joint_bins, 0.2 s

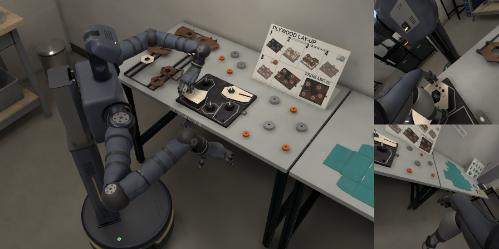R joints 82 107 -68 131 -95 66 -153, 382 -419 155, 0 0 -100, 100 0 0, 96, tips 15 -12 123, 21 106 124, 4 106 125, -13 107 122, -28 104 102. L joints 80 36 -79 90 120 -99 -95, 447 132 59, -1 -2 -100, 88 47 -2, 75, tips 15 -1 125, 23 -90 126, 6 -92 125, -10 -42 56, -22 -41 51. Torso joints 625. Base. Camera 39 -1302 1351, 18 67 -72, 95 -31 -4

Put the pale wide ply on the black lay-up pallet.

128 128 128 128 128 128 128 255 128 128 128 128 128 128 128 128 128 128 128 128 128 128 128 124 129 124 128 124 133 124 159 128 128 128 128 128 128 128 128 128 128 128 128 128 128 128 128 128 128 128
